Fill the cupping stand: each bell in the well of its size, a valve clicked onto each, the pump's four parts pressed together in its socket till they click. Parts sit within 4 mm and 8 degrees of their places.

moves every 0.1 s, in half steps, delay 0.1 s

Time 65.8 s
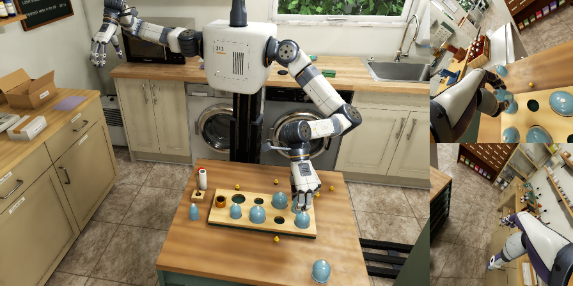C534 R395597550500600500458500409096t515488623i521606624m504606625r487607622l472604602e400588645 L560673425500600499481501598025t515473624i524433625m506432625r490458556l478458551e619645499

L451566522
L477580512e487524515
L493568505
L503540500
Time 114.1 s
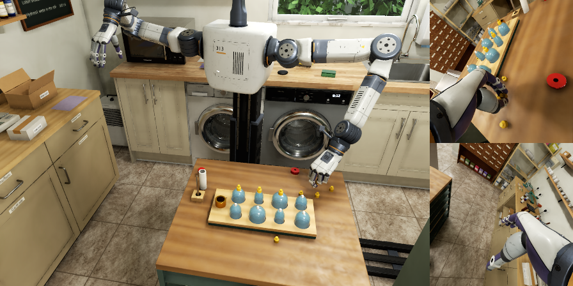C534 R395597550500600500458500409096t515488623i521606624m504606625r487607622l472604602e400588645 L594693469500600500581500558008t515466624i524444626m507442625r490460563l479461557e652583520

L476474467500490500500e480472465
L476476467500490500500t501488496r500500497l500500498e480474465
L475478471500490500500i498506498r500499497l500500498e485484474
L478480474499490502500e500506497
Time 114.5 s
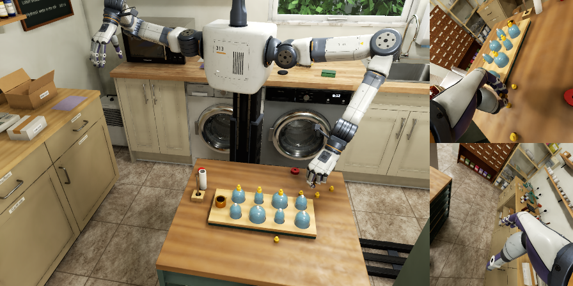C534 R395597550500600500458500409096t515488623i521606624m504606625r487607622l472604602e400588645 L589688463500600500577500564007t515466624i524445625m507442625r490460559l479460554e648579514

L480480473499490502500m499506497r500499498l500499498e506516505
L482480472500492500500t501487496i498507497e509522508
L479478469500490500500r500499499l500499499
L466468454500486500500l500499499
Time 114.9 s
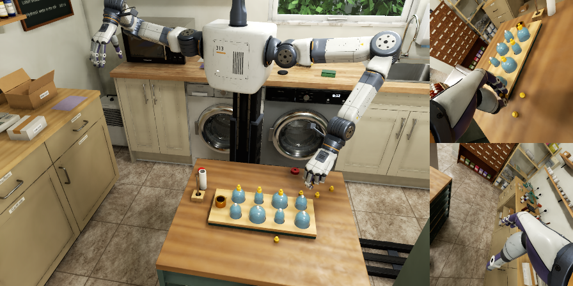C534 R396597550500600500458500409096t515488623i521606624m504606625r487607622l472604602e400588645 L585684457500600500573500569007t515466624i524444625m506443625r490459557l479459552e650583515

L453460438500482500500t501486496r499499499
L454476439500482500500r499499499
L464496449500486500500t501485495i499508497m500506497r499499499
L482506472i498508497m500507497r500499499
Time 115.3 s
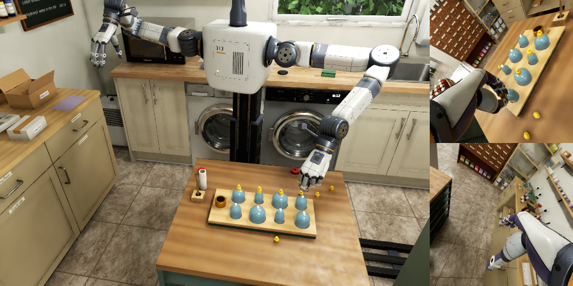C534 R395598550500600500458500409096t515488623i521606624m504606625r487607622l472604602e400588645 L576679445500600500564500577007t515465624i524444625m506443625r490458556l478459551e649597513

Lt502484494
Li498508497
hold
L499500502
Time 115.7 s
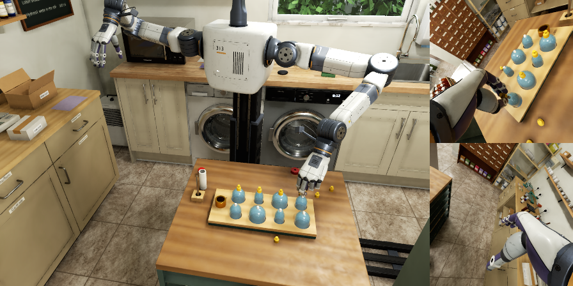C534 R395597550500600500458500409096t515488623i521606624m504606625r487607622l472604602e400588645 L576680444500600500564500577007t515465624i524444625m506442625r490457556l478459551e649600512

L499506502
L497510500
L496512502
L499512502
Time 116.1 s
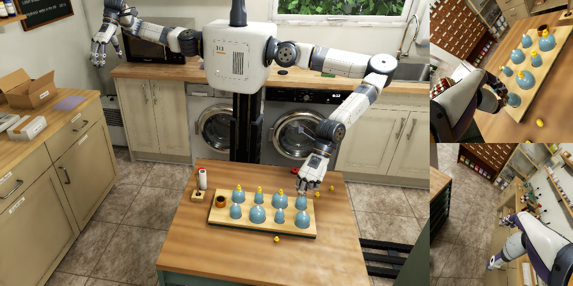C534 R395597550500600500458500409096t515488623i521606624m504606625r487607622l472604602e400588645 L575681444500600500564500577007t515465624i524444625m506442625r490457556l478459551e649601512

L502512501
L500512500
L500512500
L500512500
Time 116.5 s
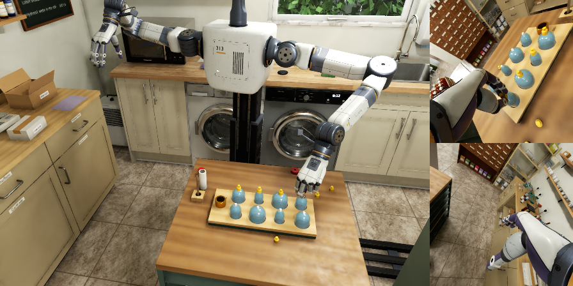C534 R395597550500600500458500409096t515488623i521606624m504606625r487607622l472604602e400588645 L575684445500600500564500577007t515465624i524444625m506442625r490457556l478459551e649603512

L500512500
L499512502
L500512500
hold
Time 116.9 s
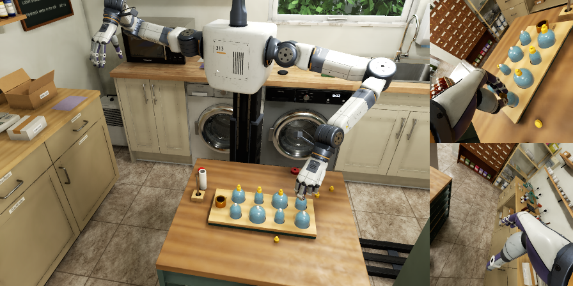C534 R395597550500600500458500409096t515488623i521606624m504606625r487607622l472604602e400588645 L575685444500600500564500577007t515465624i524445625m506443624r490457556l478459551e648604512

L500500500
hold
L500500500
hold
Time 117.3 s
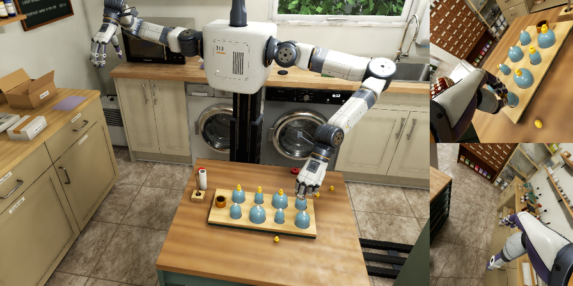C534 R395598550500600500458500409096t515488623i521606624m504606625r487607622l472604602e400588645 L575685444500600500564500577007t515465624i524445625m506443625r490457556l478459551e648604512

hold
hold
L500500500t501491498i499504499m500504499
L500498500t500499500i500501500m500501500
Lt500502500i500498500m500498500
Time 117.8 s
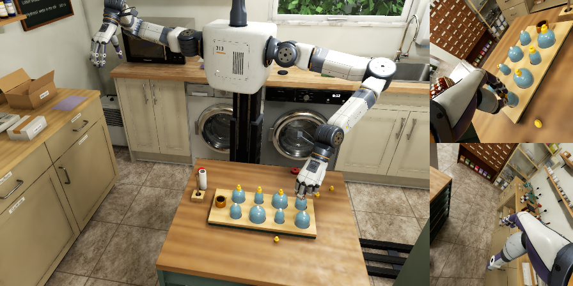C534 R395597550500600500458500409096t515488623i521606624m504606625r487607622l472604602e400588645 L575685445500600500564500577008t515466624i524444626m506442625r490457556l478459551e648604512

Lt500504500i500496500m500496500
L500500500t500508500i501489500m500491500r500501502l500501501
L500494500i500489500m500491500r500501504l500501503
L503464503t500503500i499493500m500495500r500503505
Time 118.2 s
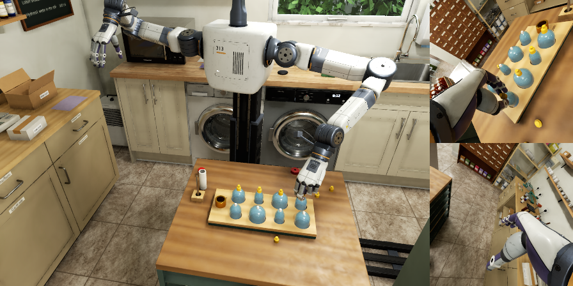C534 R395597550500600500458500409096t515488623i521606624m504606625r487607622l472604602e400588645 L575685445500600500564500577021t515472624i525437626m506436625r490458557l478459551e649603512

L509434508500496500500i499498500r500501506l501501505
L525446520500484500500
L537478533500470500500r500499503l500500503
L543514539500462500500r500500502l500500502
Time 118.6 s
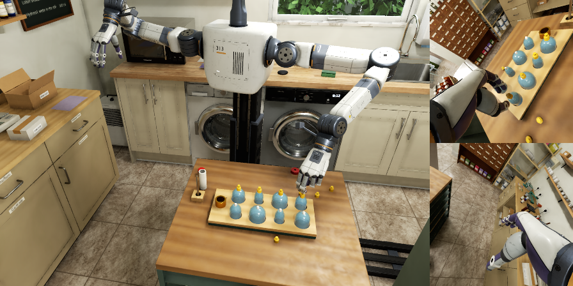C534 R395597550500600500458500409096t515488623i521606624m504606625r487607622l472604602e400588645 L578675447500600500558500582026t515474624i524432626m506433625r490460563l479460557e650588514

L540534536500460500500r500500502
L540544533500460500500l500500501
L539544532500460500500r500500501l500500501
L539544532499460502500
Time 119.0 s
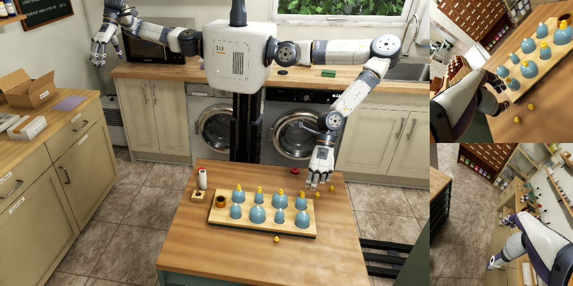C534 R395597550500600500458500409096t515488623i521606624m504606625r487607622l472604602e400588645 L587682455500600500533500595026t515474624i524432626m506433625r490459565l478460558e651585517

L536546532499460502500
L531548528500466500500
L526548522501474498500l501501501
L517532511501484498500
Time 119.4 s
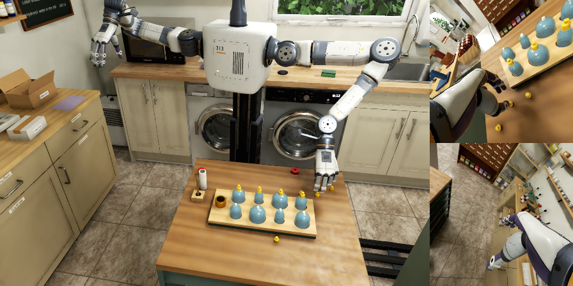C534 R395597550500600500458500409096t515488623i521606624m504606625r487607622l472604602e400588645 L594692461500600499507501600026t515474624i524432626m506433625r490460566l478460559e651589516

L506514505500494500500
hold
hold
hold
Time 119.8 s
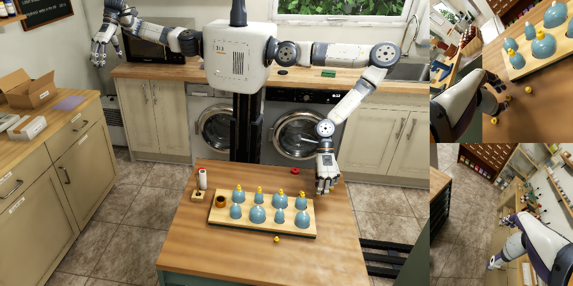C534 R395597550500600500458500409096t515488623i521606624m504606625r487607622l472604602e400588645 L596695462500600499502501600026t515474624i524432626m506433625r490460566l479461560e651590516

hold
L498514499
L498528499
L499534502
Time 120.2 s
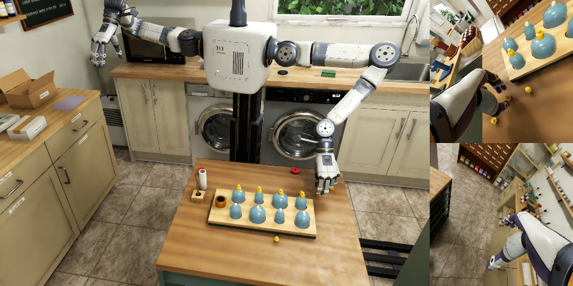C534 R395597550500600500458500409096t515488623i521606624m504606625r487607622l472604602e400588645 L595696462500600500503500600026t515474624i524432626m506433625r490460566l479461560e651593515

L500528500
L499516502
L500506500
L500500500
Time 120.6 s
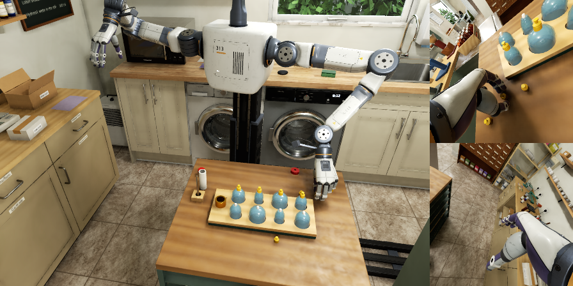C534 R395597550500600500458500409096t515488623i521606624m504606625r487607622l472604602e400588645 L595701462500600500503500600026t515474624i524432626m506433625r490460566l479461560e650596514

hold
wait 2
L500502500t500496500i500506500m500505500
L500504500
Lt500496500i500506500m500505500
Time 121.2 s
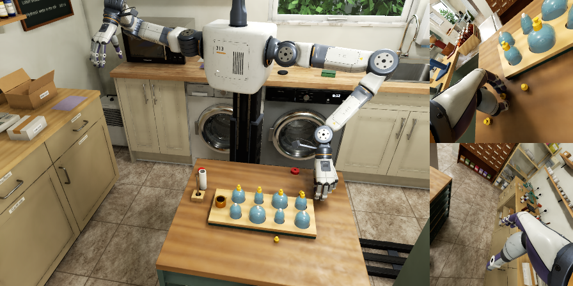C534 R395597550500600500458500409096t515488623i521606624m504606625r487607622l472604602e400588645 L595701462500600499503501600019t515471624i524437626m506436625r490460566l479461560e650596514

Lt500496500i500506500m500505500
Li500506500m500505500
Lt500496500i500506500m500505500
Lt500501500i500506500m500503500
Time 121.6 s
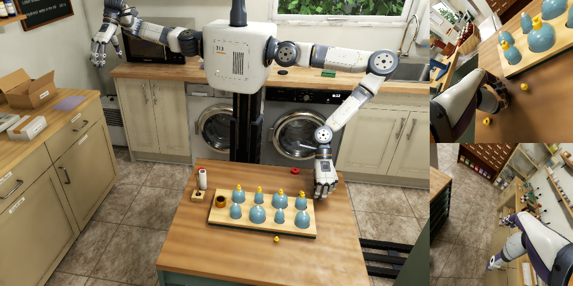C534 R395597550500600500458500409096t515488623i521606624m504606625r487607622l472604602e400588645 L595702462500600499503501600011t515468625i524443626m506441626r490460566l479461560e650596514

L500496500t500499499i499502499m500501499
L498472496t501492498i498504498m500503498r500500499l500499499
L493446486t501484495i498505497m499505497r500500497l500500497
L480430465t501486496i499505498l501500497
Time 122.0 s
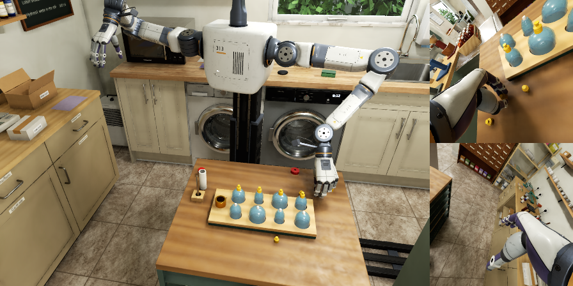C534 R395597550500600500458500409096t515488623i521606624m504606625r487607622l472604602e400588645 L595696461500600499503501600008t515467624i523445625m506442625r490460565l479461559e651593515

L462432445r500500497l501500497
L453442428501500498500t501489497r500500497l501499497
L450452419i499506498
L448456415t501488497m500506498r500500497l500500498
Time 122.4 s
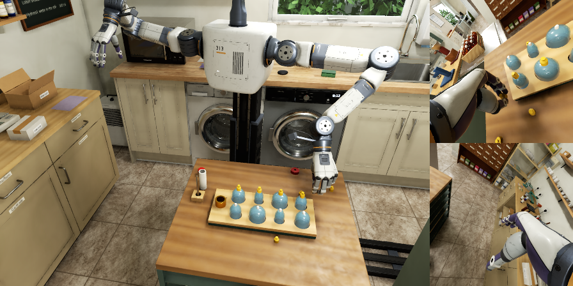C534 R395597550500600500458500409096t515488623i521606624m504606625r487607622l472604602e400588645 L586684447500600500503500600007t515466624i524445625m506442625r490460561l479460555e649598513

L450458417500498500500l500500498
L448464418t501488496r500499497l500500498
L449472421m500507497l500499498
L459500437t501487496r500499498
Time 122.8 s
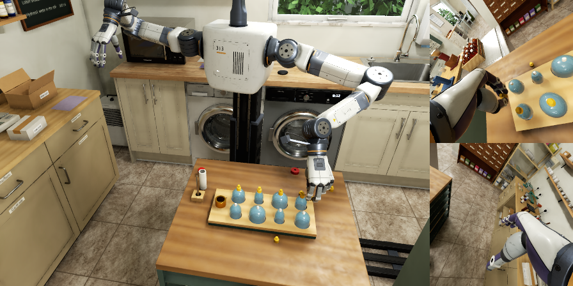C534 R395597550500600500458500409096t515488623i521606624m504606625r487607622l472604602e400588645 L575676430500600501502499600007t515466624i524445625m506442625r490459558l479460552e642614504

L473528460i498507498r499499498l500499499e466540472
L490528481t501486495i498507497m500508496l500499499
L498510493r499499499
Li498507497r500498499
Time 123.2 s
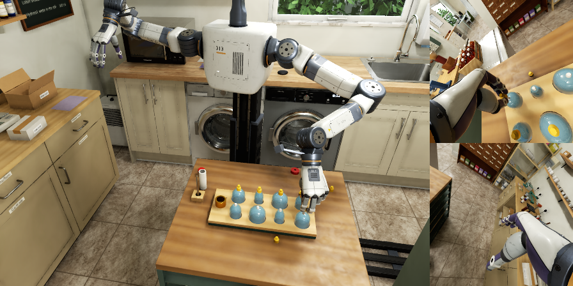C534 R395598549500600500458500409096t515488623i521606624m504606625r487607622l472604602e400588645 L572680424501600500502500600007t515466624i524445625m506442625r490458556l478459551e637619500

Lt501485495
L499502502r500499500
L499506502
L497510500
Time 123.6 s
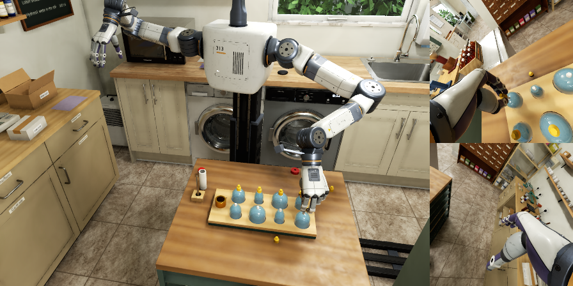C534 R395598550500600500458500409096t515488623i521606624m504606625r487607622l472604602e400588645 L571680425501600500502500600007t515466624i524445625m506442625r490457556l478458551e637620500

L500512500
L500512500
L500512500
L498512499
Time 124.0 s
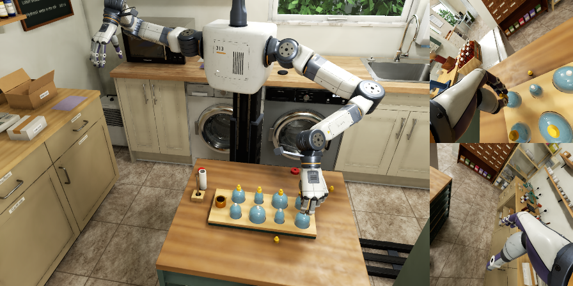C534 R395597550500600500458500409096t515488623i521606624m504606625r487607622l472604602e400588645 L571683425500600500502500600007t515466624i524445625m506442625r490457556l478458551e637621500

L500512500
L500510500
L500510500
L500512500
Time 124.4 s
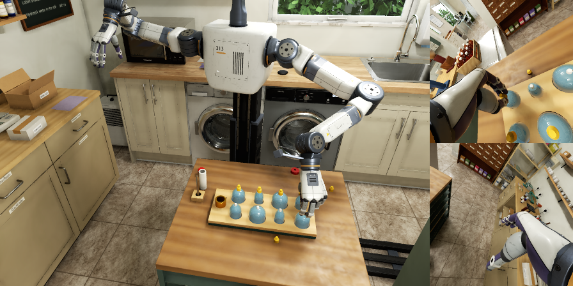C534 R395597550500600500458500409096t515488623i521606624m504606625r487607622l472604602e400588645 L571685425500600500502500600007t515466624i524445625m506443625r490457556l478458551e636622500

L500514500
L501500498
L501500498
hold
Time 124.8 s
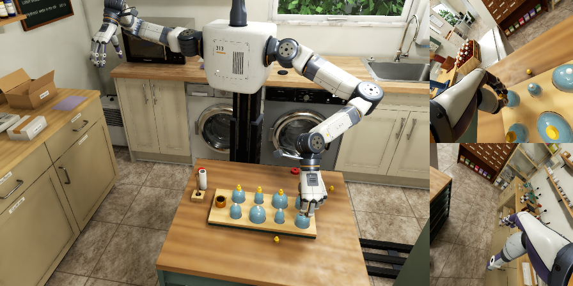C534 R395598550500600500458500409096t515488623i521606624m504606625r487607622l472604602e400588645 L571685425500600500502500600006t515466624i524446625m506442625r490457556l478458551e636622500

L500502500
hold
hold
L500500500t500486495i499506498
Lt500494498i499502499m500503499
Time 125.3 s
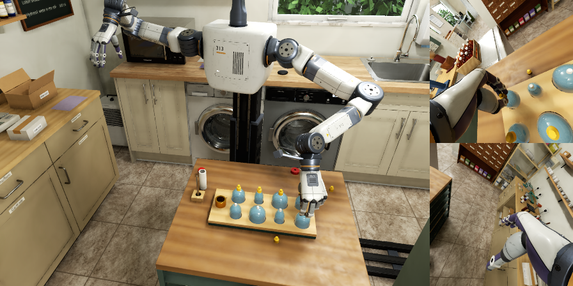C534 R395597550500600500458500409096t515488623i521606624m504606625r487607622l472604602e400588645 L571685425500600500502500600007t515466624i524446625m506442625r490457556l478458551e636622500

Lt500501500i500499500m500499500
Lt500503500i500497500m500498500
Lt500504500i500496500m500496500
L502494501t500508500i500488500m500492500r500501502l500501502
L505466507t500506500m500492500r500502506l501502505
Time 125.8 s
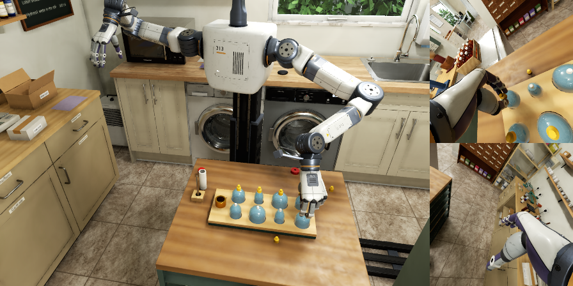C534 R395597550500600500458500409096t515488623i521606624m504606625r487607622l472604602e400588645 L571685425500600500502500600017t515471624i524440625m506437625r490457556l478459551e636622500

L513440513t500503500i500493500m500495500r500501504l500501504
L533448538500502500500m500499500r500503504
L554476563502504501500r500502504l500500502
L567508576502504501500
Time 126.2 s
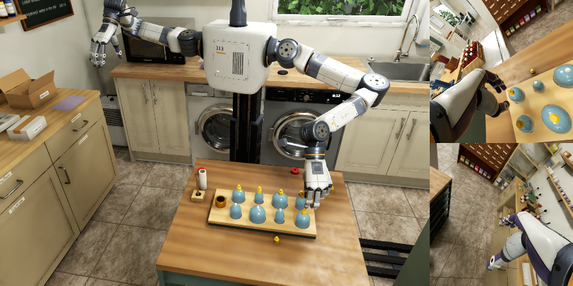C534 R395598549500600500458500409096t515488623i521606624m504606625r487607622l472604602e400588645 L578676432500600500503500600026t515474624i524433625m506432625r490460563l478460556e644610506

L570526579500504500500
L568534577500504500500r500500502l500500502
L568534577502504501500r500499502
L567534579502504501500
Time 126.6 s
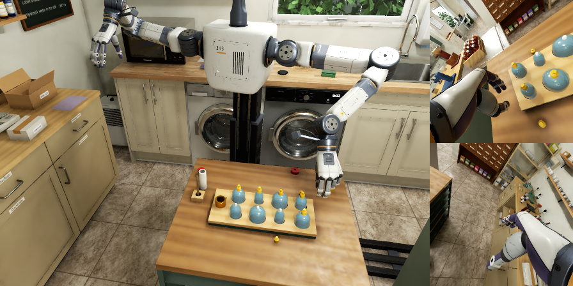C534 R395597550500600500458500409096t515488623i521606624m504606625r487607622l472604602e400588645 L592682448500600500506500600026t515474624i524433625m506433625r490460566l478460558e651590516

L567534579500504500500l501500501
L568536577500504500500
L567536573502504501500
L554538560l500501501
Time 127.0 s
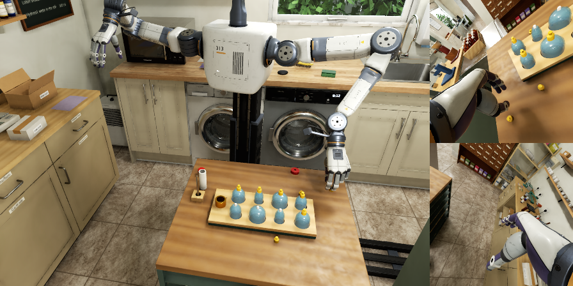C534 R395597550500600500458500409096t515488623i521606624m504606625r487607622l472604602e400588645 L606689464500600500509500600026t515474624i524433625m506433625r490460566l479460559e652578521

L540538543
L519526524
hold
L500502500
